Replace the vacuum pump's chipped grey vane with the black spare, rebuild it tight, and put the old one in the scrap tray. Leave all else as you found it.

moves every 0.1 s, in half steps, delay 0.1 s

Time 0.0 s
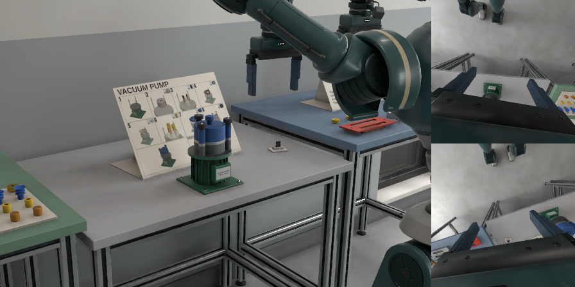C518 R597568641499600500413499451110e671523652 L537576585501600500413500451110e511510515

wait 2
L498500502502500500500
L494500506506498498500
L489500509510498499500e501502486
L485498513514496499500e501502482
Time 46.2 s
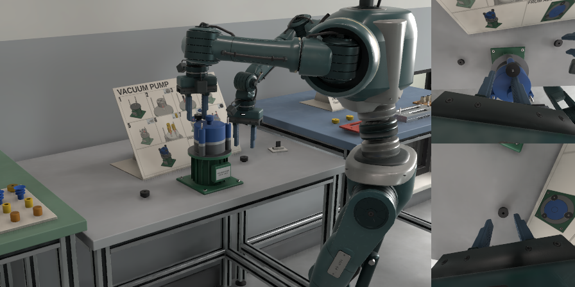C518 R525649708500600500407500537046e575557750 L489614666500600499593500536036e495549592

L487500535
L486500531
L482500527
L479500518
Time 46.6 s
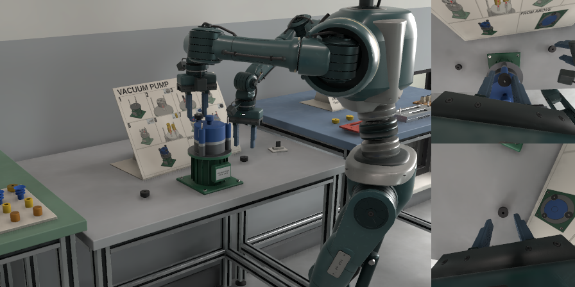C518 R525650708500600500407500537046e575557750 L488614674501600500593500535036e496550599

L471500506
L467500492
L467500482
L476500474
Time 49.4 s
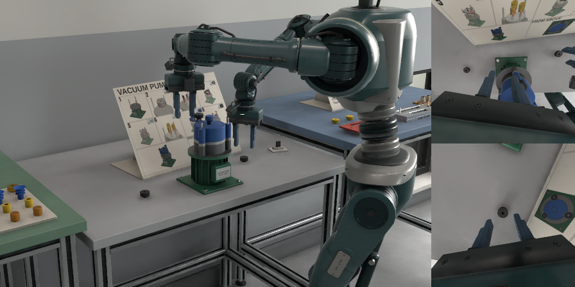C518 R525650708500600500407500537046e575557750 L480614670500600501593500536035e495550597

L518500475
L523500484
L531500494
L538500507
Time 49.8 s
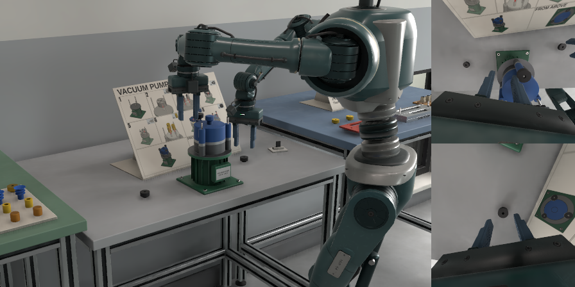C518 R525650708500600500407500537046e575557750 L483614665500600500593500536035e494550591

L533500516
L522500524
L511500521
hold
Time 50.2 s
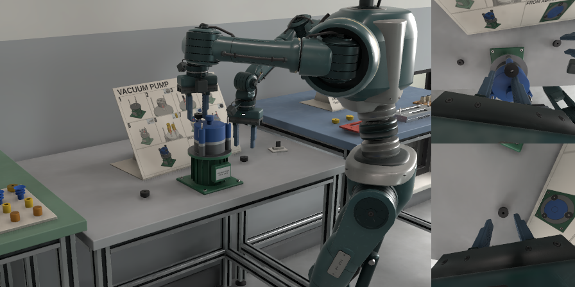C518 R525649708500600500407500537046e575557750 L490614667500600500594500535036e495549592

hold
hold
hold
hold
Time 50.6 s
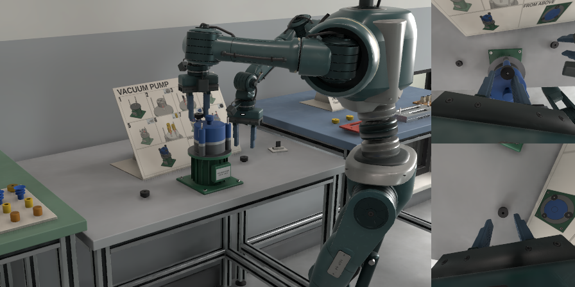C518 R525650708500600500407500537046e575557750 L490614668500600500593500536036e495549594

L500502500
hold
hold
hold
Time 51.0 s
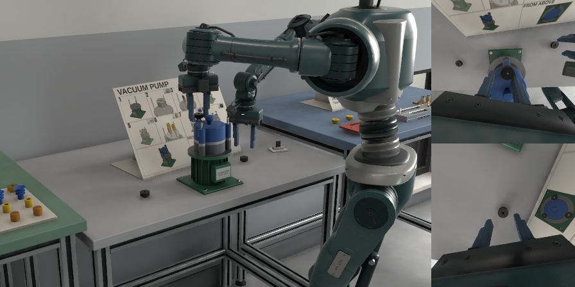C518 R525650708500600500407500537046e575557750 L490614668500600500593500536036e495550594

L499502516
L500502528500500500464
L502502522
hold
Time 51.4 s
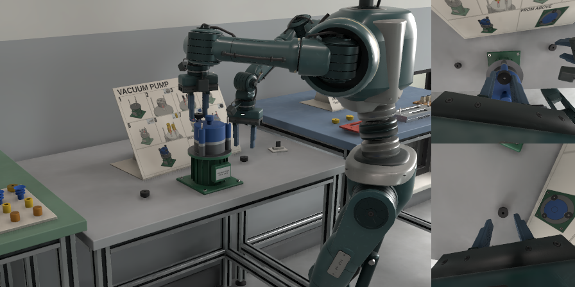C518 R525650708500600500407500537046e575557750 L490614672500600500593500536026e495550597

hold
L498498500500492500500e500494498
L498498500500454500500e500492498
L500498502502412500500
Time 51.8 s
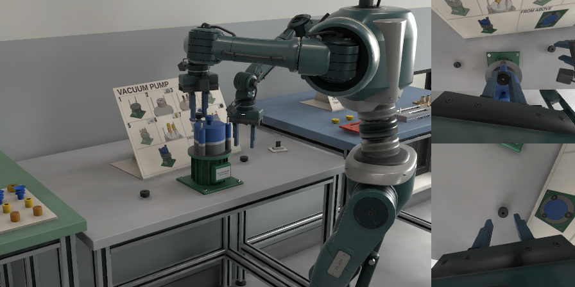C518 R525649708500600500407500537046e575557750 L490614672501600500591500541025e496550598

L500498502502392502500
L498498502500390500500
L498498502500390500500e502490500
L498496500500398500500
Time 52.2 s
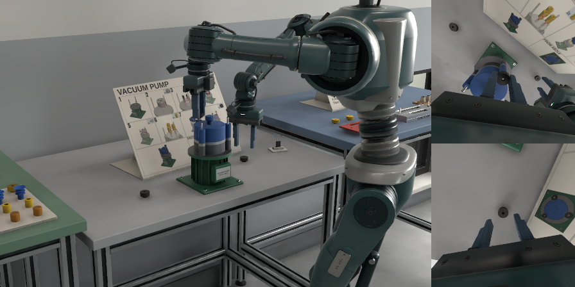C518 R525650708500600500407500537046e575557750 L490614672501600500535500594025e496549598

L498492500500434502500
L500492500
L500494500
L500498500500500500500
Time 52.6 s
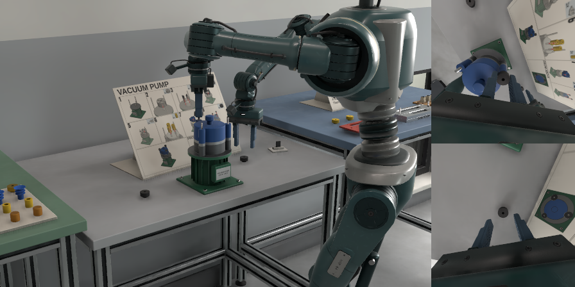C518 R525649708500600500407500537046e575557750 L490613672500600500496500600025e496547598

hold
hold
R500500500500536500500 L500476500
R500500500500572500500 L496454496
R500500500500584500500 L486454471
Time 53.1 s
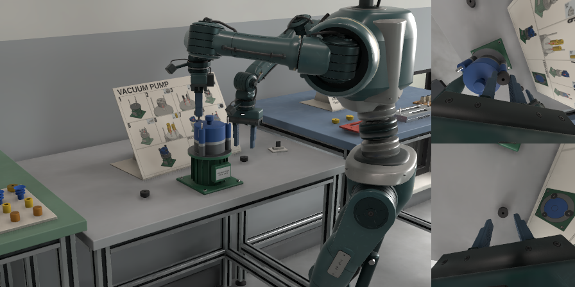C518 R525650708500600500411500546046e576558750 L490611672500600500496500600025e496546598

R500496500500582500504 L476472442500498500500
R500478500500562500500 L466494419
R500456500500538500500 L461514405500498498500
R498436498500530500500e508464507 L459524401498496498500
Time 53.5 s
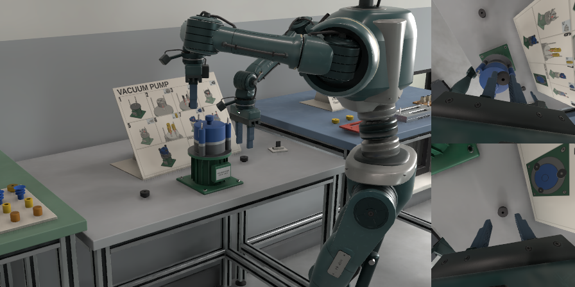C518 R525648708500600500449500586050e577559751 L485604662500600500495500600025e494542587

R496428494500532500500 L459524403e500508418
R493428489500534500500 L459526403500498500500e506504416
R491432485500536500500 L459530403500498500500
R487438479500534498500 L462546411498498500500
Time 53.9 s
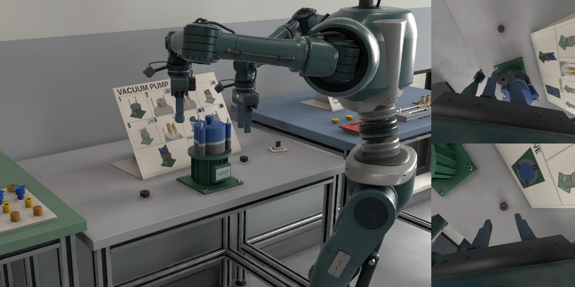C518 R524633707499600499471500596050e579551752 L477610640500600500493500600025e494544567

R484440475500534500500 L466564421498496500500
R480446468502534500500 L474580442
R479448464502534500500 L483594457500498502500
R475454458500534500500 L490602477500498502500
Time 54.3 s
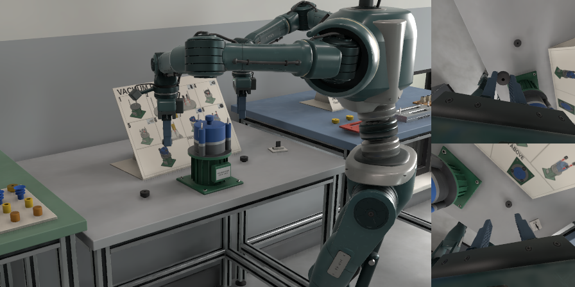C518 R521620701500600500497500600050e576546750 L470623624501600500491500600025e496550556

R471458454500536500500 L495608490
R468462450500536500500 L500610498500498500500
R464466443500534500500e455474459 L500604500500496500500
R462468439500534500500 L500586500
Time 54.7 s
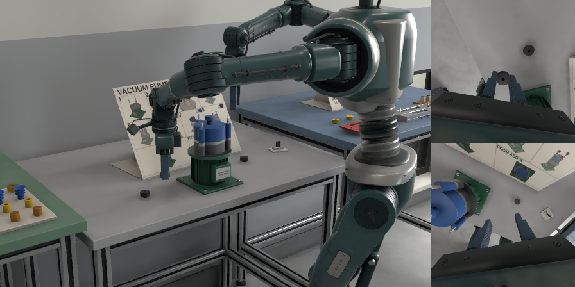C518 R515611692500600500523500597050e568541743 L468645621501600500490500599025e496561557

R461470435500536500500 L500568500
R461472435500536500500 L500544500e499514516
R461472435500534500500 L500526500500500502521e499506510
R461472435500534502500 L500510500
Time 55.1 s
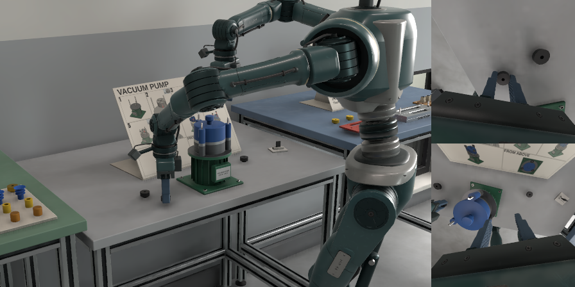C518 R507604678500600500548500588050e557537732 L468661621501600500488500599025e496568562

R461474435500536502500
R464486441500536500500
R471502454500532500500
R482522473500528502500
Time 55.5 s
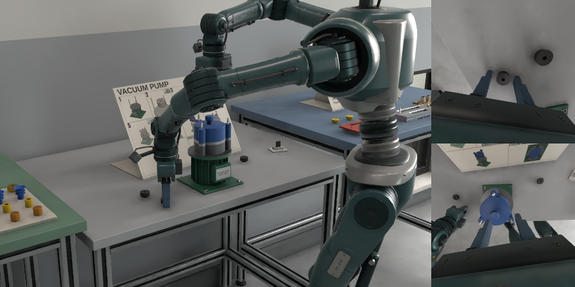C518 R499599664500600500569499572050e549535719 L468662621500600500488500599046e496569562

R491532487498524502500
R498524496498514500500
R500508500500504500500
R500500500
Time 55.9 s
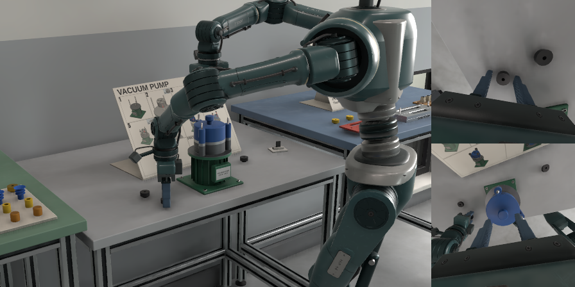C518 R497604660501600500580500560050e547537715 L468662621500600500488500599046e496569562

hold
hold
R500514500 L500484500
R500528500 L500468500
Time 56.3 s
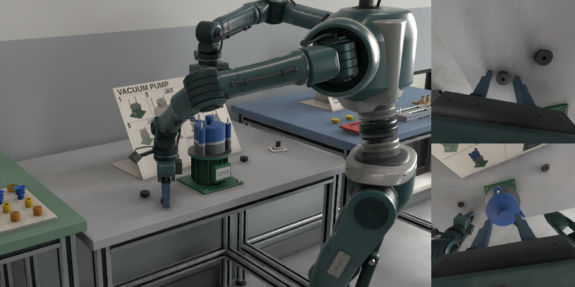C518 R497604660500600500580500560050e547537715 L468662621500600500488500599046e496569562

R500540500500498500500 L498456500
R500544500 L500452500
R500538500 L500458500
R500526500 L500472500
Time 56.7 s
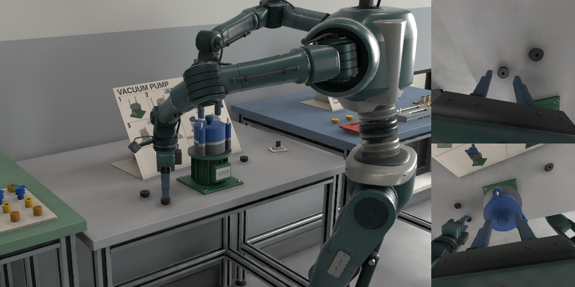C518 R497612660500600500580500560050e546541715 L468653621500600500488500599046e496564559

R500512500 L500486500
hold
hold
R500500500500500500460
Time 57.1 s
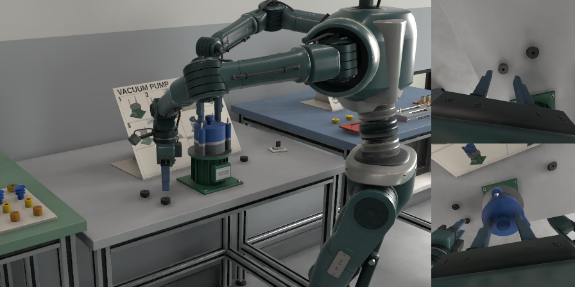C518 R497615660500600500580500560050e545543715 L468649621500600500488500599046e496563558

R500500500500500500460
R500500500500500500460
R500500500500500500462
hold
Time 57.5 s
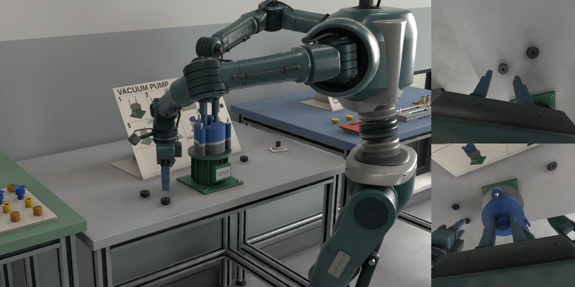C518 R497615660500600500580500560026e545543715 L468650621500600500488500599046e496563558

hold
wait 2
R500480500
R500458500 L500496500500500500540
R500444502 L500476500500500500540
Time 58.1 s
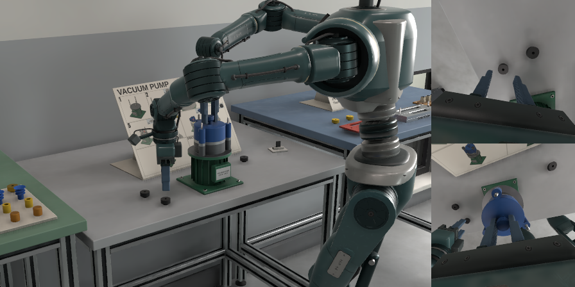C518 R497614660500600500580500560024e545542715 L468650621500600500488500599046e496563558

R500442500 L500452502500500500540
R500440500 L504424506502500500540
R506442502 L507408511500500498540
R533456516 L515402519500500498534
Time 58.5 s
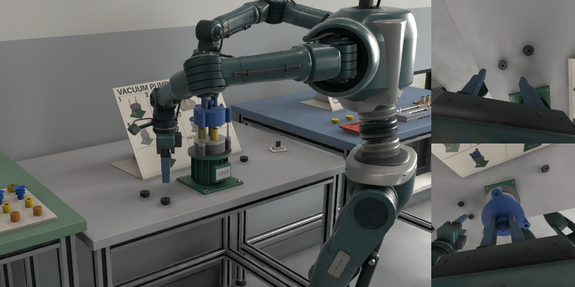C518 R497602660500600500580500560024e547536715 L469640621500600500489500599076e496558556

R564474531 L522404530e500452504
R583486542 L531410542
R593492547500500500500 L538418553
R597496549e563482569 L546430561
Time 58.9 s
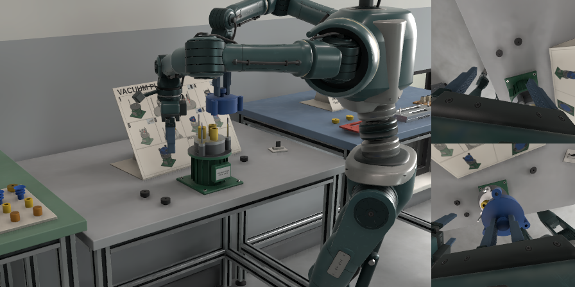C518 R508595666500600500580500560024e554531725 L473620627500600500489500599110e496549557

R597502547e566486563 L551440568500500500500
R593518545 L555448572
R589538543 L557454576
R574562535 L556458578
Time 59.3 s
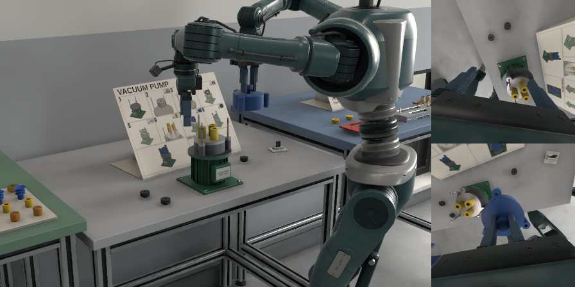C518 R528596676499600500580501560024e568529739 L483606641500600500489500599110e495542567

R554580526 L557468576
R533594514 L549500566
R518602507 L540532555
R506606502e478552496 L524548534
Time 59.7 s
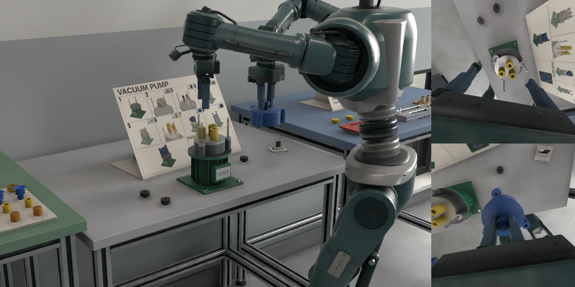C518 R540612682500600500580500560024e573537747 L495600657500600500489500599110e495539582

R500604500e476552494 L509542513
R500602498e475556488 L502526500
R500598498e479558488
R500582500e487550491 Le500504500
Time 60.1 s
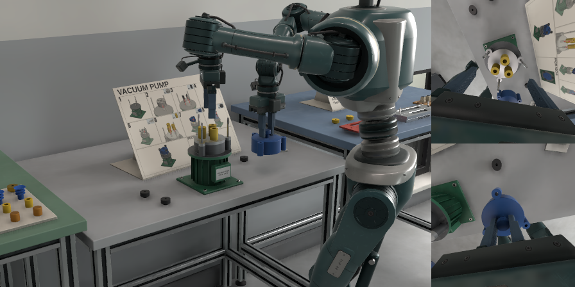C518 R541635683500600500580500560024e568549745 L498608661500600500488500599110e494543587

R500564500e491540491 Le502490502
R500542500e494524496
R500526500500500500525
hold
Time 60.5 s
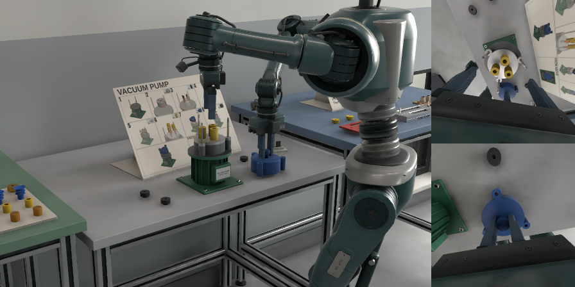C518 R541650683500600500580500560024e566558743 L498609661500600500488500599110e494542587

hold
hold
R500500500
hold
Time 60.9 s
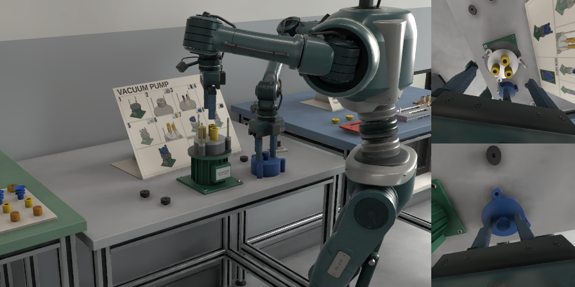C518 R541651683500600500580500560050e566559743 L498609661500600500489500599110e494542587

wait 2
R500484500 L500522500
R500468500 L500544500
R500456500 L500560500
R502452500 L500562500
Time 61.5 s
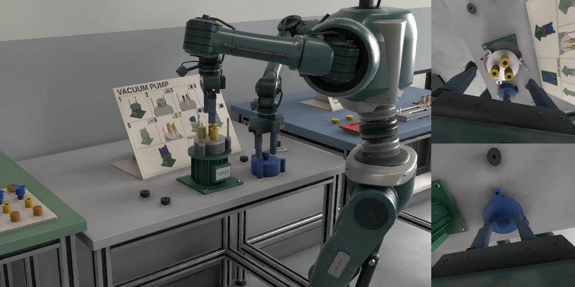C518 R541648683500600500580500560049e566557744 L498613661500600500489500599110e494544587

R500458500 L500564498
R500472500 L500562498
R500486500 L500552500
L500540500
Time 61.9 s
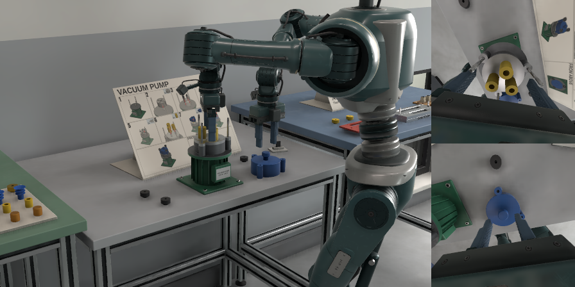C518 R541640683500600500580500560049e568552745 L498627661501600500489500599110e494551588

L500522500
hold
hold
L500500500500500500460
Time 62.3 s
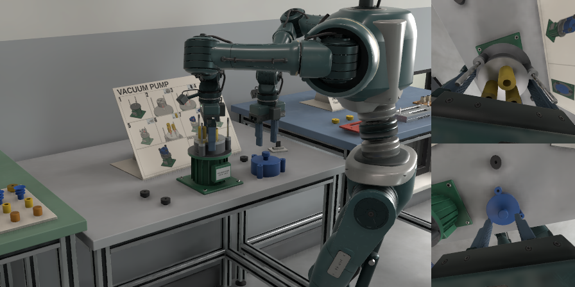C518 R541639683500600500580500560049e568552745 L498632661500600500488500599110e494554589

L500500500500500500460
L500500500500500500460
L500500500500500500460
L500500500500500500490
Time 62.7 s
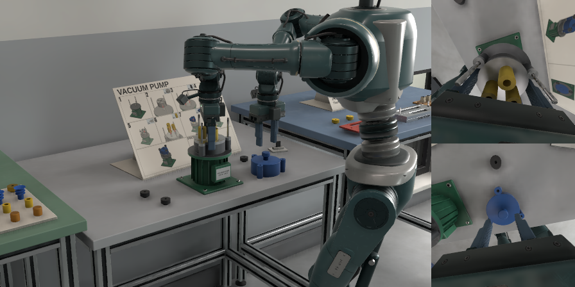C518 R541639683500600500580500560049e568552745 L498632661500600500488500599093e494554589

L500500500500500500490
L500500500500500500490
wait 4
L500478500
L500454500
L500434502
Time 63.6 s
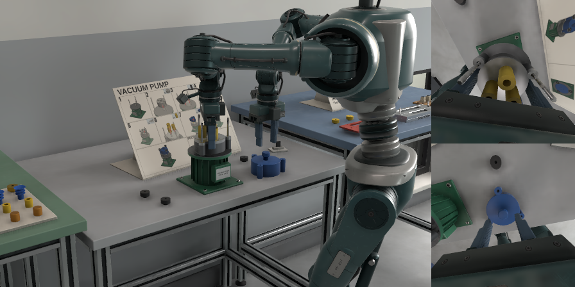C518 R541639683500600500580500560049e568552745 L498630661501600500488500599093e494554589

R500496500500500500480 L500432502
R500476500e502480500 L500430502
R498452498e506466502 L500430502
R490426493e506454500 L500432500
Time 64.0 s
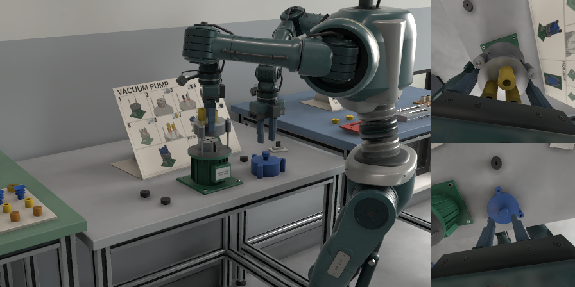C518 R541636683500600500580500560031e568550745 L498617661501600500489500599093e494547587

R481412487e502450496 L498434498
R466412475e487452481 L485444485
R454422465 L466456467
R441434456 L442474446
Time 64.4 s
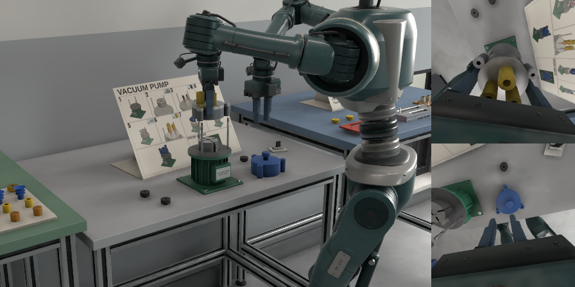C518 R535618679500600500580500560029e568540744 L496605659500600500489500599093e494541585

R432446449 L425488430
R426456446 L419496424
R424460444 L419498422
R424462444 L421496422
